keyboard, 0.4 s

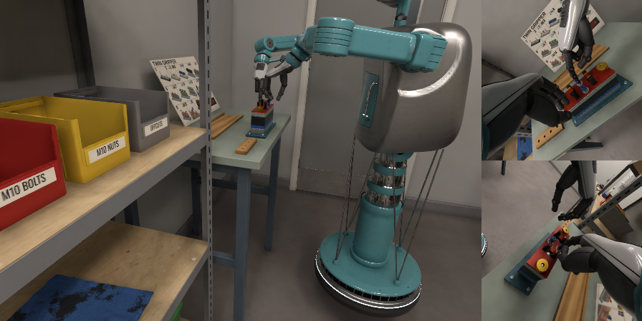R 92 229 1312, 2 100 8, -29 8 -95, 0, tips 32 78 95, 29 112 120, 6 40 64. L 137 206 1172, 1 100 0, 96 -1 -29, 12, tips 15 -33 124, 24 -60 125, 6 -60 125. Base. Camera 1210, 1 37 93, 100 -3 0

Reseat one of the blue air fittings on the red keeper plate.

R> d1 f2 w1 index 0 -4 1
